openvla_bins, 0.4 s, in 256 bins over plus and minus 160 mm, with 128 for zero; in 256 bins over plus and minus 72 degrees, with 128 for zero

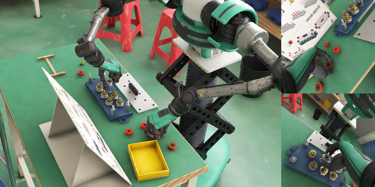R -131 -50 1623, -5 78 62, 88 -26 40, 22, tips 15 27 124, 24 66 125, 6 63 125, -10 43 55, -22 42 51. L 60 155 1479, -5 78 62, 99 -5 14, 22, tips 14 -26 124, 24 -63 125, 6 -65 125, -10 -43 56, -22 -41 51. Base. Camera 1053, 5 -78 -62

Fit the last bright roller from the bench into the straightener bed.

130 130 129 128 128 128 19 128 128 128 128 128 128 128 128 128 128 128 128 128 128 128 128 128 128 128 128 128 20 128 128 128 128 128 128 128 128 128 128 128 128 128 128 128 128 128 128
